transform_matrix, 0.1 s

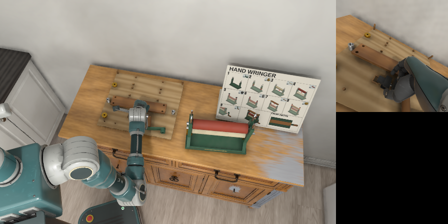R 428 -357 55, 11 21 -97, 87 -49 0, 27, tips 15 17 125, 15 76 125, 6 43 74, -10 40 66, -22 39 60. Base. Camera -254 -348 1256, 47 -12 -88, -29 -96 -2
matrix: 0.472 0.874 0.112 0.428 0.849 -0.485 0.208 -0.357 0.236 -0.003 -0.972 0.055; gripper: 0.027; thumb: 0.015 0.017 0.125; index: 0.015 0.076 0.125; middle: 0.006 0.043 0.074; ring: -0.010 0.040 0.066; little: -0.022 0.039 0.060
base: 0.000 0.000 0.000

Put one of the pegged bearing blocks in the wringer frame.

matrix: 0.473 0.874 0.115 0.430 0.849 -0.486 0.206 -0.355 0.236 0.000 -0.972 0.043; thumb: 0.015 0.018 0.125; ring: -0.010 0.040 0.065; little: -0.021 0.039 0.060
